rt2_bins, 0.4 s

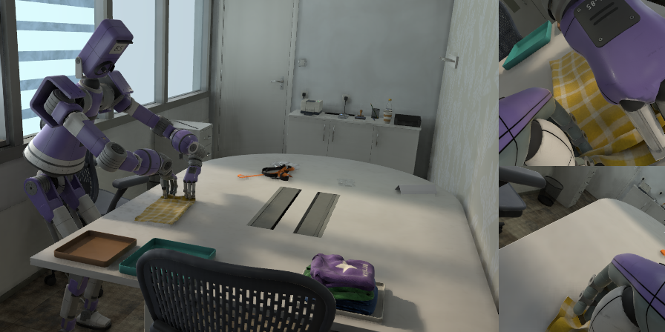R 377 156 15, 0 4 -100, -11 99 4, 22, tips 16 30 124, 21 66 125, 4 67 125, -13 65 121. L 480 170 25, 0 1 -100, -17 98 1, 0, tips 16 -41 122, 21 -56 125, 4 -56 124, -12 -53 122. Base. Camera 1363 -1917 782, -26 93 -26, 96 29 6

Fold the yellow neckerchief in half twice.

0 128 127 128 128 128 128 247 128 136 126 128 122 127 128 124 126 128 127 128 128 128 128 128 128 128 255 128 128 128 128 128 128 128 128 128 128 128 128 128 128 128
